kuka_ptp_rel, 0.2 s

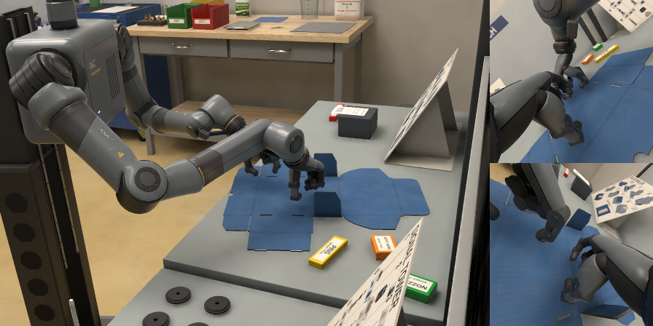R joints 39 21 -44 85 47 -61 -9, 610 18 824, 0 0 -100, 55 84 0, 23, tips 17 19 107, 26 73 109, 6 44 75, -13 40 67. L joints 0 32 -38 124 1 -49 29, 508 70 866, 31 -16 -94, -84 42 -35, 37, tips 17 -10 114, 27 -83 115, 6 -44 75, -13 -40 66. Torso joints 653. Base. Camera 619 -1231 1477, -12 91 -41, 99 11 -5

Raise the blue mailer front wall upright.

R: PTP_REL {A1 0.24, A2 0.85, A3 -0.77, A4 1.25, A5 5.83, A6 -1.34, A7 -8.25}
R: GRIP(23.0)
L: PTP_REL {A1 -6.93, A2 -9.12, A3 -3.96, A4 -0.17, A5 -18.82, A6 -4.54, A7 7.57}
L: GRIP(36.7)
